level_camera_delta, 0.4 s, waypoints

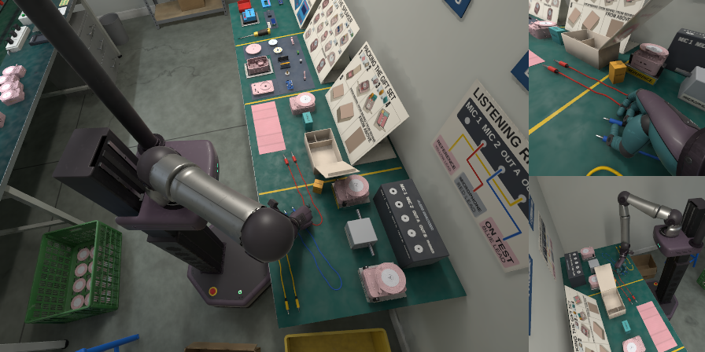R 10 996 393, -21 88 42, 90 1 44, 8, tips 19 31 106, 18 64 108, 6 43 74, -10 40 66, -22 39 60. Base. Camera 997, -10 87 49, 99 11 0

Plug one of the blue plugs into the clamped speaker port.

R499505500500500500503t497497502i500501500m500500500r500500500l500501500 B500500500
